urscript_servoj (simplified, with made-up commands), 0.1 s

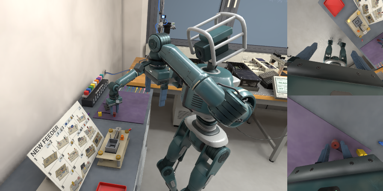R joints 52 74 -71 93 -101 73 -84, 414 -447 48, 0 1 -100, 98 21 1, 35. L joints 119 27 -76 88 -63 115 -109, 403 105 476, 0 0 -100, 0 -100 0, 110. Torso joints 451. Base. Camera 721 656 824, -39 -79 -48, -91 41 5
right: servoj([0.9149, 1.2895, -1.2439, 1.6177, -1.7600, 1.2688, -1.4601])
right: rq_move(174)
left: servoj([2.0708, 0.4663, -1.3346, 1.5376, -1.0949, 2.0137, -1.9050])
left: rq_move(0)
set_torso([0.451])
set_base([0.000, 0.000, 0.0000])

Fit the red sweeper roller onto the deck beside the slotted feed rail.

right: servoj([0.9031, 1.2794, -1.2487, 1.6046, -1.7667, 1.2509, -1.4615])
set_base([0.000, 0.000, 0.0003])
